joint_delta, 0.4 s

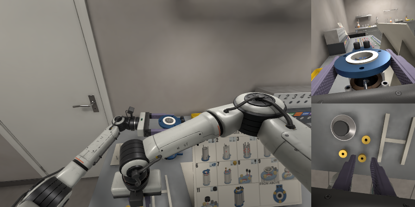R joints 96 5 -105 109 -88 74 -78, 313 40 56, 0 0 -100, 2 -100 0, 33. L joints 49 10 -38 62 -61 64 -79, 555 -106 208, -3 -100 0, -100 3 0, 100. Torso joints 401. Base. Camera 161 -4 537, 87 -4 -48, -4 -100 0

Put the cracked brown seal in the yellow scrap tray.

R565566557466585566540491 L492575533521536562502490 B500500500
